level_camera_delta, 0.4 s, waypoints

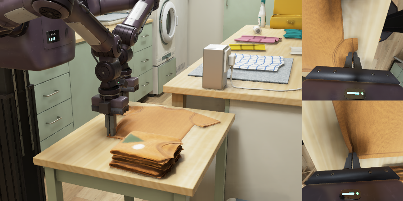R -136 479 1150, 0 100 -1, 93 0 -37, 2. L -111 477 1392, 0 100 0, -93 0 37, 5. Base. Camera 494, 0 31 95, 100 1 0

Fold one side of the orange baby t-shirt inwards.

R506493498500500501501 L516479493500500501502 B500500500
